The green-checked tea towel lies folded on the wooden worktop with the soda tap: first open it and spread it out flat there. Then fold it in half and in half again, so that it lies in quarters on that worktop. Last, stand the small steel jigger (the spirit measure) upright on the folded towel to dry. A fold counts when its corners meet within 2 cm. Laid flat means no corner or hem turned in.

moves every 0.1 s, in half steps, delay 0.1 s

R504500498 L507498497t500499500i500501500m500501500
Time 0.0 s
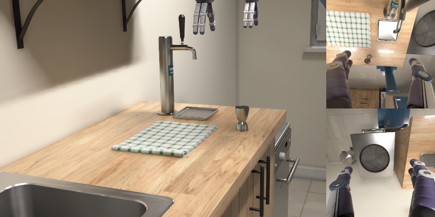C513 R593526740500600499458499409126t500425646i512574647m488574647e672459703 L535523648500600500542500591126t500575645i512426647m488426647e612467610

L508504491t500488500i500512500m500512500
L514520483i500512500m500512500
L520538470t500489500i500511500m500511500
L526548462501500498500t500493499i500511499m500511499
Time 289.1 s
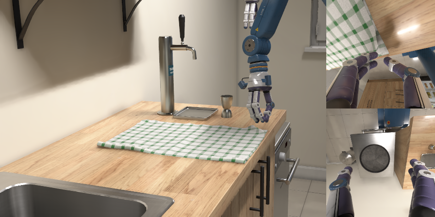C513 R594526740500600499458499409126t500425646i512574647m488574647e672459703 L575593606503595470578516561013t500515645i512486647m488486647e612465605

hold
L502500497502484501500
L505502496500468500500
L504506493500454500500
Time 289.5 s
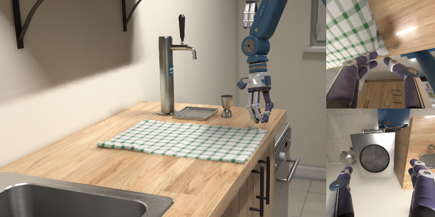C513 R593526740500600499458499409126t500425646i512574647m488574647e672459703 L575593606505596472573515567013t500515645i512486647m488486647e611465603

L505508489501446498500
L506510487503444499500
L505510489500450500500
L506510492500466500500
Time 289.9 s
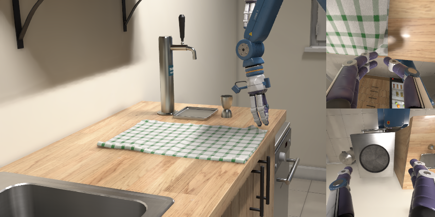C513 R593526740500600499458499409126t500425646i512574647m488574647e672459703 L576596605516596478543514589013t500515645i512486647m488486647e605468593

L504510493499482502500
L503512495499492502500
L503514495
L502514494
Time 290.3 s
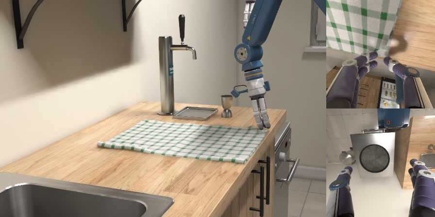C513 R593526740500600499458499409126t500425646i512574647m488574647e672459703 L576598604519596479532514594013t500515645i512486647m488486647e601470589

L502510494
hold
hold
Lt500501501
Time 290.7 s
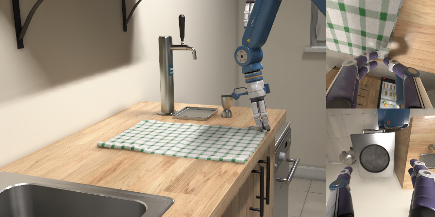C513 R594526740500600499458499409126t500425646i512574647m488574647e672459703 L576600604518596479532514594012t500515645i512486647m488486647e599471590

hold
Lt500497501i500505500m500505500
L502502497497502501500t500496501
L504502498t500496500i500505500m500505500
L504504501493502503500t500495500i500506500m500506500
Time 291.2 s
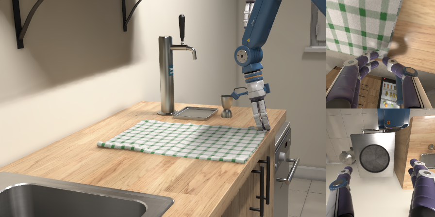C513 R594526740500600499458499409126t500425646i512574647m488574647e672459703 L576600605518596478532515593006t500512646i512488647m488489647e600471591

L505504503489502502500t500495500i500506500m500505500
L506504506483504503500t500495500i500502499m500506500
L506504509482506505500t500495500i500501499m500506500
L506504509485506504500t500495500m500506500
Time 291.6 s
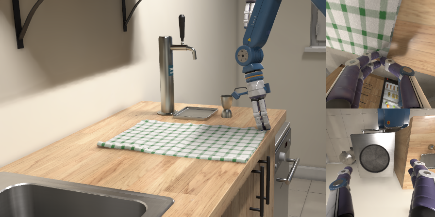C513 R594526740500600499458499409126t500425646i512574647m488574647e672459703 L576600606515594469534525591000t500506645i512489647m488495647e603471603

L505502503491504503500t500499499i500504499m500502499
Lt500495498i500508498m500507497
L502500497499500502500t500491495i500511496m500510495
Lt500490495i500511496m500511495
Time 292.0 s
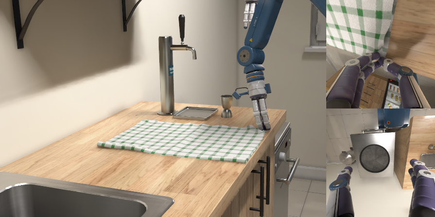C513 R593526740500600499458499409126t500425646i512574647m488574647e672459703 L577600606512592463535531588000t500503645i512491647m488496647e606472614

L504500501m500510495
hold
hold
Li500506498
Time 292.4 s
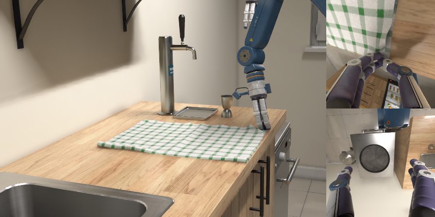C513 R593526740500600499458499409126t500425646i512574647m488574647e672459703 L577600607512592463535532588000t500502644i512495645m488497647e607472615

Lm500509496
L503496499t500501499i500498500m500500498
L503492499t500518501i500483501m500488499
L502486497501500498500t500530501i500476501m500475500
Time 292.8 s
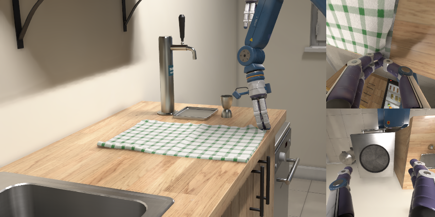C513 R593526740500600499458499409126t500425646i512574647m488574647e672459703 L577600607512592463535531588000t500503644i512494645m488496647e607472615

L501482496504500498500m500478500
L494478494512500496500t500518500i500483500m500479500
L490472491519500496500i500491500m500488500
L485468487527498496500
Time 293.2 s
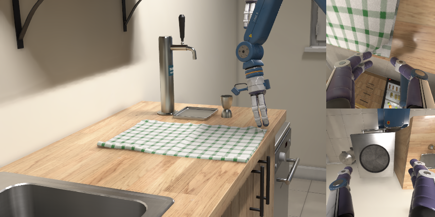C513 R593526740500600499458499409126t500425646i512574647m488574647e672459703 L576596606514594468535525590044t500532645i512471646m488472646e607469608

L482468483531498494500
L485472483526498493500m500499500
L488476485521498495500
L495486489511498498500
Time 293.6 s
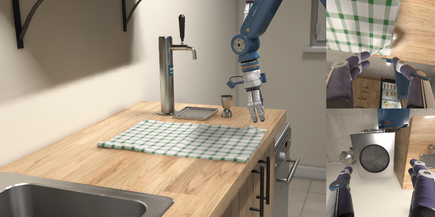C513 R593526739500600499458499409126t500425646i512574647m488574647e672459703 L572590604518598488535505594050t500534645i512468646m488467647e604469579

L502494494
hold
hold
L504502493500516500500t500495500i500505500m500505500
